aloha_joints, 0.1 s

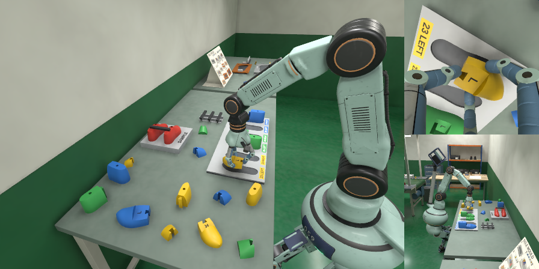R joints 51 7 119 10 52 -21, 225 -285 57, -7 6 -100, 80 -59 -9, 45, tips 0 -25 144, 30 13 146, -30 13 146. Torso joints 120. Base. Camera 560 293 598, -25 -81 -54, -95 31 -1
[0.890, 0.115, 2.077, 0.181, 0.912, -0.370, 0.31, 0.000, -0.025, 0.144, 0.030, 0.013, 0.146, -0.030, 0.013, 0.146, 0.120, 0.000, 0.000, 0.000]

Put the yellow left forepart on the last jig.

[0.890, 0.127, 2.093, 0.182, 0.884, -0.401, 0.21, 0.000, -0.022, 0.143, 0.013, 0.010, 0.141, -0.013, 0.009, 0.141, 0.120, 0.000, 0.000, 0.000]
